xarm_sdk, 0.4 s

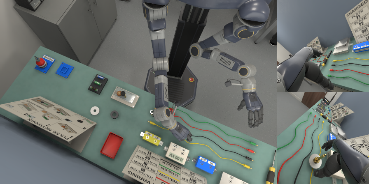R 565 68 56, 5 14 -99, 37 92 15, 78, tips 15 0 125, 24 93 126, 6 93 125, -10 40 66, -21 39 59. L 431 352 191, 46 19 -87, -80 -32 -50, 96, tips 15 12 123, 21 -106 124, 4 -106 125, -13 -107 122, -28 -104 102. Base. Camera 768 -118 1181, -33 -9 -94, -23 97 -2
right.set_servo_cartesian([565.0, 68.2, 56.0, 171.5, -0.2, 158.2])
right.set_gripper_position(690)
right.move_thumb(15.1, 0.3, 124.7)
right.move_index(23.8, 93.1, 125.5)
right.move_middle(5.8, 93.2, 125.4)
right.move_ring(-10.0, 40.0, 65.9)
right.move_little(-21.4, 38.7, 59.4)
left.set_servo_cartesian([431.1, 351.9, 191.4, -150.0, -0.1, -68.0])
left.set_gripper_position(850)
left.move_thumb(15.0, 12.0, 123.1)
left.move_index(21.1, -105.7, 124.2)
left.move_middle(4.0, -106.2, 125.3)
left.move_ring(-12.6, -106.9, 121.5)
left.move_little(-28.2, -104.4, 102.2)
base.move(0.0, 0.0, 0.0)

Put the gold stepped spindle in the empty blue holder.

right.set_servo_cartesian([566.9, 72.7, 22.4, 180.2, -0.1, 158.2])
right.set_gripper_position(694)
right.move_thumb(15.2, 0.0, 124.8)
right.move_index(23.7, 92.9, 125.5)
right.move_middle(5.8, 93.3, 125.4)
right.move_ring(-10.0, 40.0, 65.6)
right.move_little(-21.0, 38.7, 59.8)
left.set_servo_cartesian([431.3, 351.9, 191.3, -150.0, -0.1, -68.0])
base.move(0.1, -0.1, 0.0)
